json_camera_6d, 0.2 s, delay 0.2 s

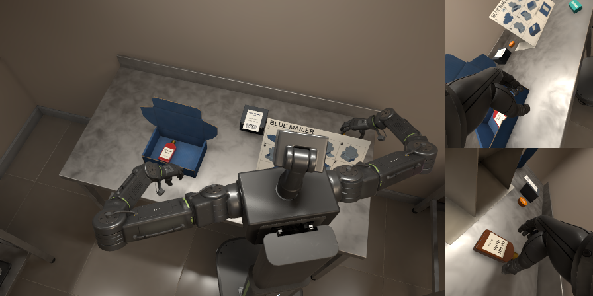R 598 -61 1595, -1 45 89, -95 -29 14, 74, tips 13 -4 104, 18 82 105, 3 83 105, -11 83 102, -23 83 88. L -191 133 1405, 1 50 87, -78 55 -31, 29, tips 13 -18 105, 17 -60 106, 3 -60 105, -11 -61 102, -23 -63 92. Base. Camera 1444, 0 -50 -87
{"right": {"position": [0.598, -0.061, 1.595], "rotation": [-0.327, 0.841, -0.432, -0.945, -0.295, 0.141], "gripper": 0.074, "thumb": [0.013, -0.004, 0.104], "index": [0.018, 0.082, 0.105], "middle": [0.003, 0.083, 0.105], "ring": [-0.011, 0.083, 0.102], "little": [-0.023, 0.083, 0.088]}, "left": {"position": [-0.191, 0.133, 1.405], "rotation": [0.630, 0.670, -0.392, -0.776, 0.547, -0.312], "gripper": 0.029, "thumb": [0.013, -0.018, 0.105], "index": [0.017, -0.060, 0.106], "middle": [0.003, -0.060, 0.105], "ring": [-0.011, -0.061, 0.102], "little": [-0.023, -0.063, 0.092]}, "base": [0.000, 0.000, 0.000]}

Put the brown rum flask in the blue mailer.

{"right": {"position": [0.585, -0.028, 1.639], "rotation": [-0.152, 0.928, -0.341, -0.988, -0.157, 0.012], "gripper": 0.074, "thumb": [0.013, -0.004, 0.104], "index": [0.018, 0.083, 0.105], "middle": [0.003, 0.083, 0.105], "ring": [-0.011, 0.084, 0.102], "little": [-0.023, 0.084, 0.088]}, "left": {"position": [-0.191, 0.133, 1.405], "rotation": [0.630, 0.670, -0.392, -0.776, 0.547, -0.312], "gripper": 0.029, "thumb": [0.013, -0.018, 0.105], "index": [0.017, -0.060, 0.106], "middle": [0.003, -0.061, 0.105], "ring": [-0.011, -0.061, 0.102], "little": [-0.023, -0.062, 0.092]}, "base": [0.000, 0.000, 0.000]}
